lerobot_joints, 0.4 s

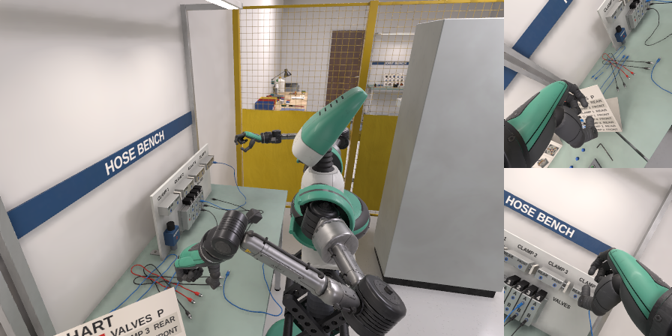R joints 74 118 -77 113 10 21 93, 444 -468 371, 70 29 -66, 67 7 74, 11, tips 17 28 107, 17 65 108, 6 44 75, -10 40 66, -22 39 59. L joints 103 115 -68 111 114 -88 -23, 290 482 380, 0 0 -100, -91 42 0, 10, tips 17 -29 107, 18 -65 108, 6 -44 74, -10 -40 66, -21 -39 60. Torso joints 336. Base. Camera 77 950 886, 18 -90 -40, -98 -20 -1
{"right_j1.pos": 74.1, "right_j2.pos": 117.8, "right_j3.pos": -76.6, "right_j4.pos": 112.8, "right_j5.pos": 9.9, "right_j6.pos": 20.5, "right_j7.pos": 93.3, "right_grip.pos": 11, "right_thumb_x.pos": 17.5, "right_thumb_y.pos": 28.4, "right_thumb_z.pos": 106.6, "right_index_x.pos": 17.5, "right_index_y.pos": 65.3, "right_index_z.pos": 107.6, "right_middle_x.pos": 6.4, "right_middle_y.pos": 43.6, "right_middle_z.pos": 74.6, "right_ring_x.pos": -10.2, "right_ring_y.pos": 40.1, "right_ring_z.pos": 65.8, "right_little_x.pos": -21.8, "right_little_y.pos": 38.6, "right_little_z.pos": 59.4, "left_j1.pos": 103.4, "left_j2.pos": 114.7, "left_j3.pos": -68.0, "left_j4.pos": 110.7, "left_j5.pos": 113.9, "left_j6.pos": -87.7, "left_j7.pos": -23.3, "left_grip.pos": 10, "left_thumb_x.pos": 17.4, "left_thumb_y.pos": -29.3, "left_thumb_z.pos": 106.7, "left_index_x.pos": 17.6, "left_index_y.pos": -64.9, "left_index_z.pos": 107.9, "left_middle_x.pos": 6.3, "left_middle_y.pos": -43.6, "left_middle_z.pos": 74.3, "left_ring_x.pos": -9.8, "left_ring_y.pos": -40.3, "left_ring_z.pos": 66.0, "left_little_x.pos": -21.3, "left_little_y.pos": -39.2, "left_little_z.pos": 59.7, "t1.pos": 335.6, "forward.pos": 0.0, "left.pos": 0.0, "turn_left.pos": 0.0}

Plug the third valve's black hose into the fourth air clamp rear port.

{"right_j1.pos": 72.4, "right_j2.pos": 114.6, "right_j3.pos": -73.5, "right_j4.pos": 106.0, "right_j5.pos": 0.5, "right_j6.pos": 43.7, "right_j7.pos": 84.3, "right_grip.pos": 12, "right_thumb_x.pos": 17.3, "right_thumb_y.pos": 28.2, "right_thumb_z.pos": 106.4, "right_index_x.pos": 17.7, "right_index_y.pos": 65.8, "right_index_z.pos": 107.4, "right_middle_x.pos": 6.4, "right_middle_y.pos": 43.7, "right_middle_z.pos": 74.8, "right_ring_x.pos": -10.3, "right_ring_y.pos": 40.2, "right_ring_z.pos": 65.4, "right_little_x.pos": -21.5, "right_little_y.pos": 38.6, "right_little_z.pos": 59.5, "left_j1.pos": 103.4, "left_j2.pos": 114.7, "left_j3.pos": -68.0, "left_j4.pos": 110.7, "left_j5.pos": 113.9, "left_j6.pos": -87.7, "left_j7.pos": -23.3, "left_grip.pos": 10, "left_thumb_x.pos": 17.3, "left_thumb_y.pos": -29.1, "left_thumb_z.pos": 106.0, "left_index_x.pos": 17.1, "left_index_y.pos": -64.7, "left_index_z.pos": 108.0, "left_middle_x.pos": 6.2, "left_middle_y.pos": -43.6, "left_middle_z.pos": 74.7, "left_ring_x.pos": -10.7, "left_ring_y.pos": -40.2, "left_ring_z.pos": 66.2, "left_little_x.pos": -20.9, "left_little_y.pos": -39.8, "left_little_z.pos": 59.4, "t1.pos": 335.6, "forward.pos": 0.1, "left.pos": 0.0, "turn_left.pos": 0.0}
